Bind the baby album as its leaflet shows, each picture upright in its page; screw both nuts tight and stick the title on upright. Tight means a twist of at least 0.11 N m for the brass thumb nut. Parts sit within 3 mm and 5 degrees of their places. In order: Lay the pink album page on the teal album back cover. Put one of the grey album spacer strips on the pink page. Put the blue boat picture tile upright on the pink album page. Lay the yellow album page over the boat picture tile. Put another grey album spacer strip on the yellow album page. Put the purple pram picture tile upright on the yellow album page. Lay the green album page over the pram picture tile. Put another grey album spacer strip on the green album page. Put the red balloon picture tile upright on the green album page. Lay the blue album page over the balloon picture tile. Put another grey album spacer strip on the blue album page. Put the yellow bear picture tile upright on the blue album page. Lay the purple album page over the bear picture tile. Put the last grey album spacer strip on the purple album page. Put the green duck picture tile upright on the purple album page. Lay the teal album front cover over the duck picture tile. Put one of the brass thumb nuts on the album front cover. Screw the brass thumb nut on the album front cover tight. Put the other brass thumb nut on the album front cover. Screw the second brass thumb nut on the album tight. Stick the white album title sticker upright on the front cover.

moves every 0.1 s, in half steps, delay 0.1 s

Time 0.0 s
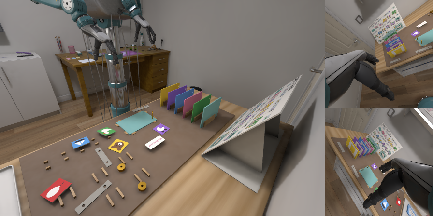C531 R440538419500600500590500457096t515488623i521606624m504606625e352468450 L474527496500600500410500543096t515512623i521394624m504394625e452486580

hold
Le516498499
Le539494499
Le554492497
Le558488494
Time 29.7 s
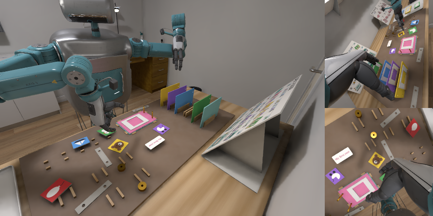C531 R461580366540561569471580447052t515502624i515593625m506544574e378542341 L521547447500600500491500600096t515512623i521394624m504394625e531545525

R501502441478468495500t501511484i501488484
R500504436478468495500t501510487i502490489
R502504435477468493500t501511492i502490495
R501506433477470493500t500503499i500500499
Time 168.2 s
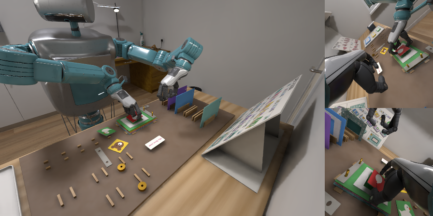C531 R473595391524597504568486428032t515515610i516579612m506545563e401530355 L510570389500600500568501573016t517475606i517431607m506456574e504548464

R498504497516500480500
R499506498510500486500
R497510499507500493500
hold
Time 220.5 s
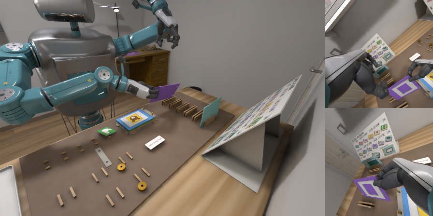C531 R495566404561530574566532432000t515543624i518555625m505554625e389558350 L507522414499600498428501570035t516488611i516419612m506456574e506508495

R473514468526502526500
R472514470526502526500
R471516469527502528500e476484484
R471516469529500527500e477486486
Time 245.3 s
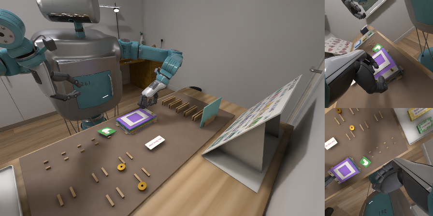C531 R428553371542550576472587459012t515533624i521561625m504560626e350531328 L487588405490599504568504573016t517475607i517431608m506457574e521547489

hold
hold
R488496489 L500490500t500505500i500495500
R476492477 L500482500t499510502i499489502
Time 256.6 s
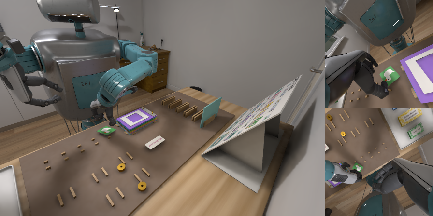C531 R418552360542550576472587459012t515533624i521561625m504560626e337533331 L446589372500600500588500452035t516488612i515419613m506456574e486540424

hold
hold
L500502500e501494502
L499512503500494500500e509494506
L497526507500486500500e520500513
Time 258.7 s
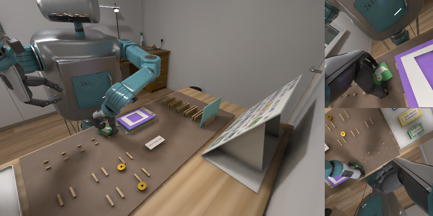C531 R418553360542550576472587459012t515533624i521561625m504560626e337533331 L446602374500600500592500462035t515487611i515419612m506456574e489546427

hold
hold
Lt501497496i501504496
Lt501496496i501505496
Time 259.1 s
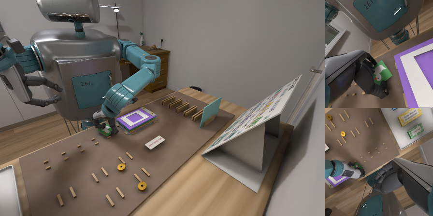C531 R418552360542550576472587459012t515533624i521561625m504560626e337533331 L446602374500600500592500462035t515487611i515419612m506456574e489546427

Lt501496496
Lt500496498i500504498
Lt500495499i500505499
Li500505500
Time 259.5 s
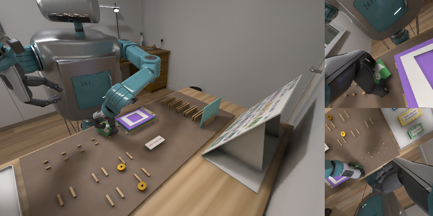C531 R418552360542550576472587459012t515533624i521561625m504560626e337533331 L446602374500600500592500462028t516483607i516424608m506456574e489546427

Lt500501500i500505500
Lt500501500i501505500
L500498500i501505500
L500494500i501505500
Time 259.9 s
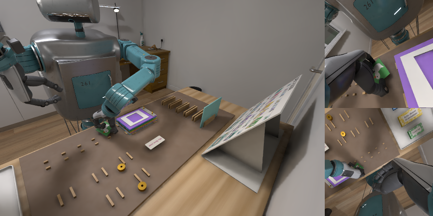C531 R418552360542550576472587459012t515533624i521561625m504560626e337533331 L446602374500600500592500462025t516482607i517429608m506456574e489546427

L500488500i500505500
L500482500i500506500
L500480500i500506500
L500476500i501506500
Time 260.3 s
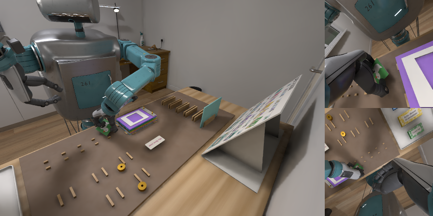C531 R418552360542550576472587459012t515533624i521561625m504560626e337533331 L446600374500600500592500462022t516483607i517434608m506456574e490545427

L500474500i501506500
L500484500t500497500i500502499
Lt500495499i500502498m500500498
Lt501492498i501503496m500500497
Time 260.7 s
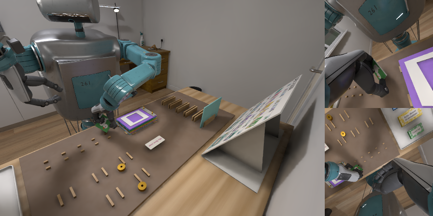C531 R418552360542550576472587459012t515533624i521561625m504560626e337533331 L445595374500600500592500462020t516483607i518440609m506456574e490543427

Lt500494498i501504497
L500504500t500493497i501507497m500500497
L500518500m500500497
L502528499m500500497
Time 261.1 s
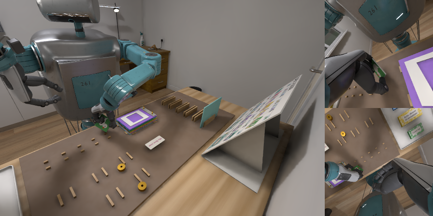C531 R418552360542550576472587459012t515533624i521561625m504560626e337533331 L446595374500600500592500462016t517478608i518438608m506456572e490543427

L502528499
L500522500m500500497
hold
Lt499497498m500500497
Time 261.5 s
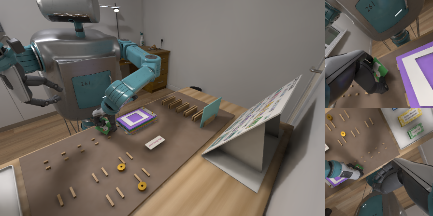C531 R418552360542550576472587459012t515533624i521561625m504560626e337533331 L446600374500600499592500462015t518477607i518438608m507456568e490546427

L500510500502500499500m499500497
hold
Lt499498499i500505498m500500499
Lt500499500i500501500m500500502
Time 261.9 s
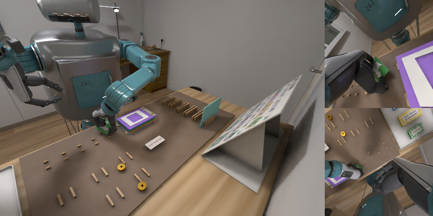C531 R418552360542550576472587459012t515533624i521561625m504560626e337533331 L446600374500600499592500462015t518477607i518438608m507457563e489546427

Lt500501500i500499500m501500502
Lt500502500i500499500m500500502
Lt500503500i500499499
Lt500503500i500498499
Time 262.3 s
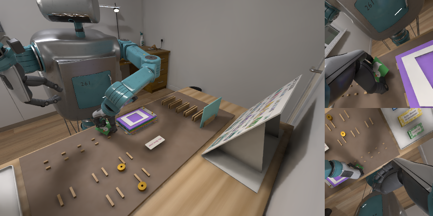C531 R418552360542550576472587459012t515533624i521561625m504560626e337533331 L446601373500600499592500462016t517478608i518436609m507457564e489546427

Lt499507500i499491499m500500502
Lt497512507i497482500m499498506
Lt498515512i497478505m499499507
Lt498508509i498488506m499500507
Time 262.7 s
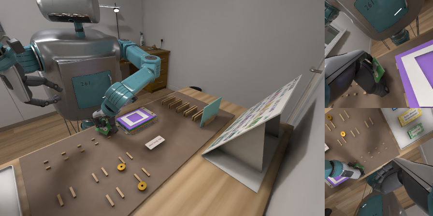C531 R418552360542550576472587459012t515533624i521561625m504560626e337533331 L446601374500600500592500462028t517485609i517427608m507457566e489546427

Lt499501502i500497505m500500505
Lt500496497i500503502m500500503
Lt499496495
Lt500497497
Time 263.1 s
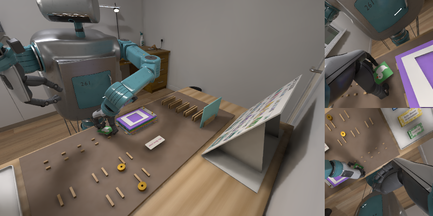C531 R418552360542550576472587459012t515533624i521561625m504560626e337533331 L446601374500600500592500462041t515492617i515415614m506457573e489546427

L500496500t500499498
L500490500
L500480500e503482501
L500470500
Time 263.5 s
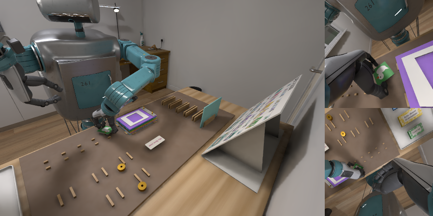C531 R418552360542550576472587459012t515533624i521561625m504560626e337533331 L446600374500600500592500462037t515489613i515417614m506457574e489546427

L500464500
L500464500
L500470500
L500484500
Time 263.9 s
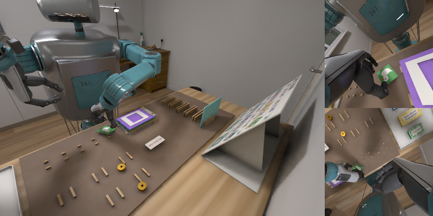C531 R418552360542550576472587459012t515533624i521561625m504560626e337533331 L446593374500600500592500462037t515489613i515417614m506457574e490541427

hold
L500500500
hold
L500500500500498500500t500499500i500501500
L501498502500490500500t501496500i501504500m500500499
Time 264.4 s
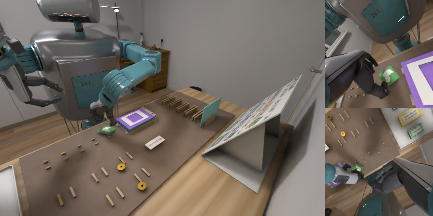C531 R418552360542550576472587459012t515533624i521561625m504560626e337533331 L445591374500600500592500462037t515489613i515417614m506457574e490540427

L501498502499480503500t500499500i500501500m499500500
L501498502498472504500t500497500i500503500m500500499
L499498503498466504500t500495499i500505499m500500497e536496527
L498496504499464506500t501493499i501508499
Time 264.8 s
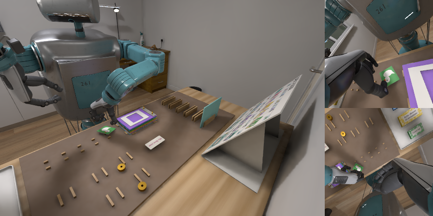C531 R418552360542550576472587459012t515533624i521561625m504560626e337533331 L446591374499600499597501477033t515486613i515419614m506457574e494541430

L498496504499464506500m500500497
L498498504499464506500t500497499i500503499m500500497
L498498504499464506500t499507500i499493500m500500503
L499500506496464505500t499507499i499492498m500500504e530492533
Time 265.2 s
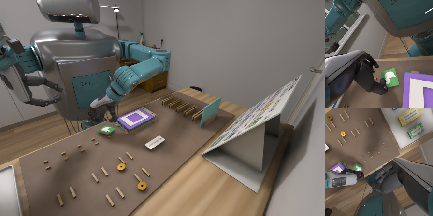C531 R418552360542550576472587459012t515533624i521561625m504560626e337533331 L445590375496600497600504504024t516480612i516426613m506456570e501540436

L499500506496464505500
L499500506498464504500t500503499
L498498504498464504500
L498500504499464506500
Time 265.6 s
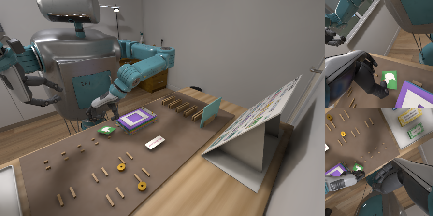C531 R418552360542550576472587459012t515533624i521561625m504560626e337533331 L444590375495600494595507531035t515487611i515419612m506456574e507538443

L498500504499464506500e514472522
L498500504498464504500
L498502504498464504500
L498502504499464506500
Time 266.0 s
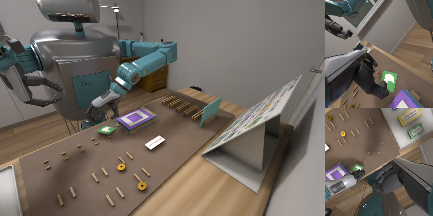C531 R418552360542550576472587459012t515533624i521561625m504560626e337532331 L444590376493599490583511555035t515488611i515419611m506456574e510532448

L498502504499464506500
L498504504498464504500
L496506505498464504500
L496506505499464506500e501506502
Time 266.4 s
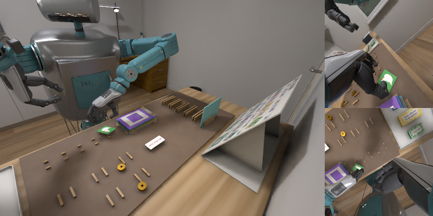C531 R418552360542550576472587459012t515533624i521561625m504560626e337533331 L443591377493599487565514575035t515488611i515419611m506456574e510524450

L497508502499464506500
L497510499498462504500
L497512499498464504500
L499510498498472504500
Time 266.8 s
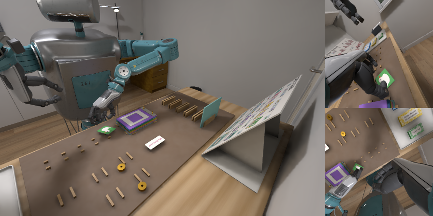C531 R418553360542550576472587459012t515533624i521561625m504560626e337532331 L442593377494599484542517589035t515488611i515419611m506456574e511530450

L499508498498482504500
L499506498498490501500
L500502500
hold
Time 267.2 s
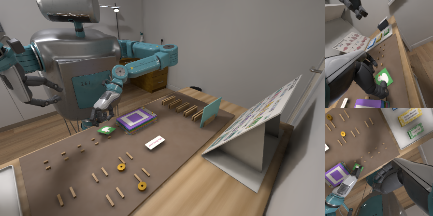C531 R418552360542550576472587459012t515533624i521561625m504560626e337532331 L442594377494598482531519593035t515488611i515419611m506456574e512537450

hold
L499516498
L500530496498502501500
L500534496
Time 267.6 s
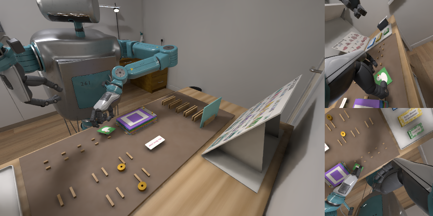C531 R418552360542550576472587459012t515533624i521561625m504560626e337532331 L442596377494598482531519593035t515488611i515418611m506456574e511538450

L500528496498500501500e499520498
L500522496
L500516496
L499510498
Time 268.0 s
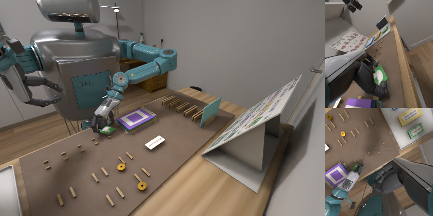C531 R418552360542550576472587459012t515533624i521561625m504560626e337533331 L442601376493598481531520593035t515487610i515418611m506456574e511543449

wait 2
Lt501501502
Lt502497498i501503496
Lt502495497i501505496
Li501505497
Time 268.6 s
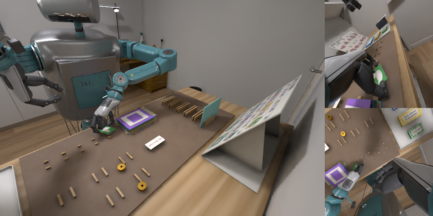C531 R418552360542550576472587459012t515533624i521561625m504560626e337533331 L442602376494598482531520593034t515487610i515419611m506456574e511543449

Lt500500499i500501500
Lt499499500i500504499
Lt500496500i501507499m500500497
Lt500494500i501508498
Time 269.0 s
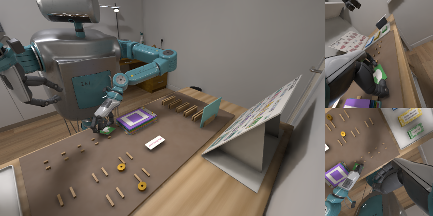C531 R418552360542550576472587459012t515533624i521561625m504560626e337533331 L442602376494598481531520593031t516485607i515420609m506456574e511543449

Lm500500497
Lm500500497
Lm500500497
L500502500m500500497
L500496500
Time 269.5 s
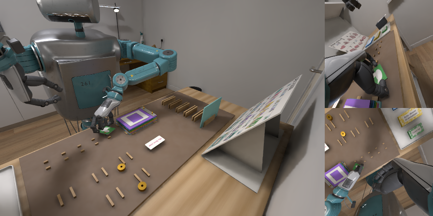C531 R418552360542550576472587459012t515533624i521561625m504560626e337533331 L442602375494598481531520593031t516485608i516421609m506456569e511543449

L500490500m500500497
L500484500
L500480500
L500476500m500500497
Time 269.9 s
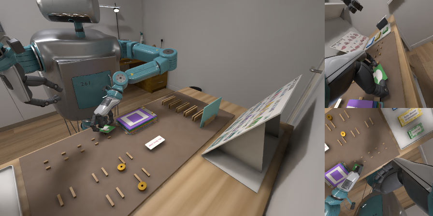C531 R418552360542550576472587459012t515533624i521561625m504560626e337533331 L442600375494598481531520593031t516485608i516421608m506456566e511542449

L500474500
L500482500
Lm500499499
hold
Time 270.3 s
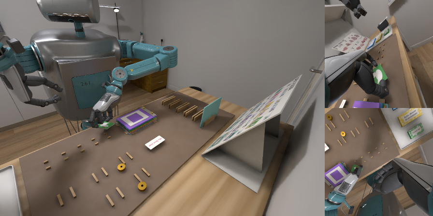C531 R418552360542550576472587459012t515533624i521561625m504560626e337533331 L442596376494598481531520593031t516485608i516421608m506456563e511539449

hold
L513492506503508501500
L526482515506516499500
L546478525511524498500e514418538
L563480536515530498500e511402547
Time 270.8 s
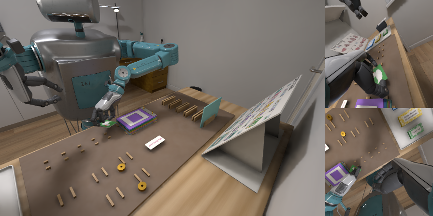C531 R418553360542550576472587459012t515533624i521561625m504560626e337533331 L444594376493598483535519592032t516485608i516421608m506455563e513534452

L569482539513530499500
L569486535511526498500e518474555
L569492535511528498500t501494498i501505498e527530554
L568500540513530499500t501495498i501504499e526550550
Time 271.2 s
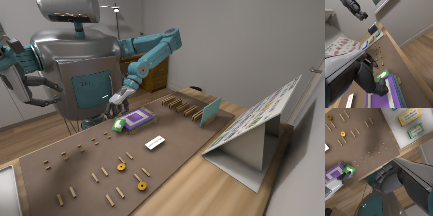C531 R418552360542550576472587459012t515533624i521561625m504560626e337532331 L458590385492600494555510583024t516480607i517427607m506455563e515520463

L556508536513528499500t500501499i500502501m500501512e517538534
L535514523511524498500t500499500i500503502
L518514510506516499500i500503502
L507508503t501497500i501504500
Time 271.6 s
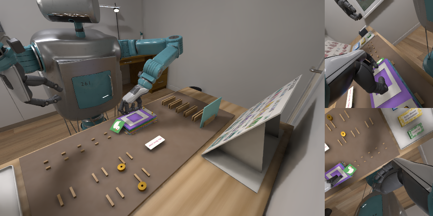C531 R418552360542550576472587459012t515533624i521561625m504560626e337533331 L470591393493600503570503571019t516478606i517430607m506457571e519528470

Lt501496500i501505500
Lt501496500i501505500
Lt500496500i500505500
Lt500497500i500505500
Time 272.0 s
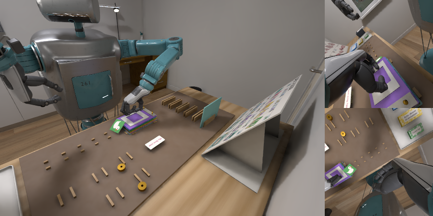C531 R418552360542550576472587459012t515533624i521561625m504560626e337533331 L471592393493600504572502569013t517474606i518435608m506456575e519530470

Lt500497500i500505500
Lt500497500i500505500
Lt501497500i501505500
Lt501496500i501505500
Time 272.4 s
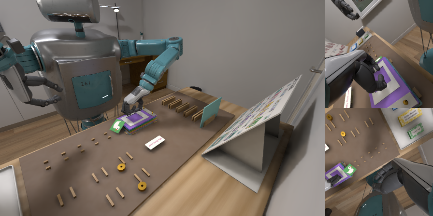C531 R418552360542550576472587459012t515533624i521561625m504560626e337533331 L471592393493600505572502569007t517470606i518440608m506456575e519530470

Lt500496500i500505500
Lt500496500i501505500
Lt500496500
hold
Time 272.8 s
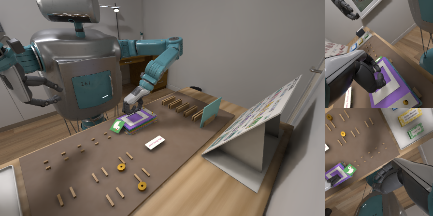C531 R418552360542550576472587459012t515533624i521561625m504560626e337533331 L471592393493600505572502569000t518466607i519446608m506456575e519530470

L499500498500502500500t500503500i499491500
L498498497502510499500t500509501i498485499
L494494494503520498500t499514500i497482499
L490492488505528497500t498517500i497485499
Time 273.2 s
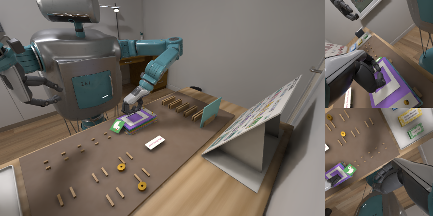C531 R418552360542550576472587459012t515533624i521561625m504560626e337533331 L470592393494600505574501567003t518466607i519441608m506456575e519530469

L486492485507534496500t497517505i497482507
L482494483505536497500t497513508i498486509
L479494482506536499500t499509507
L479494482508536497500i500496503e471500443
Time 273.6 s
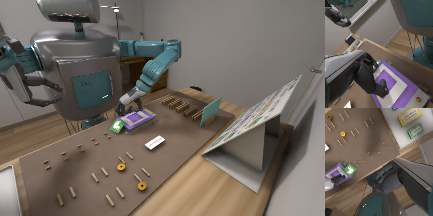C531 R418552360542550576472587459012t515533624i521561625m504560626e337533331 L468590390498599510588497548033t515486611i515420614m506456575e516532460

L481494481505536497500t499502502e468496442
L480496479505536497500t499501501
L478498481505534497500t500501501
L478498481507534496500
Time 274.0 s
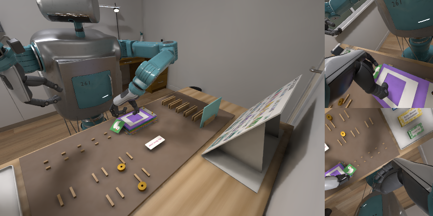C531 R418553360542550576472587459012t515533624i521561625m504560626e337533331 L464589386503599515597494522039t514491615i515416616m506456575e510532447

L478498481507536496500t501500500
L478500481505536497500
L478500481504534495500
L481502481504534495500
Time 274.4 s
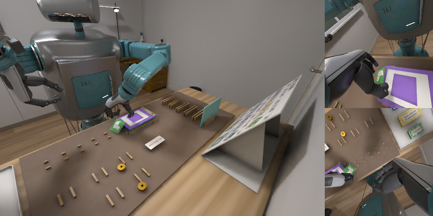C531 R418552360542550576472587459012t515533624i521561625m504560626e337533331 L459589382509598518600491495040t515491616i515416617m506456575e500534436

L482502483505536497500
L482504483507536496500
L483506485507536496500
L485510488505534497500
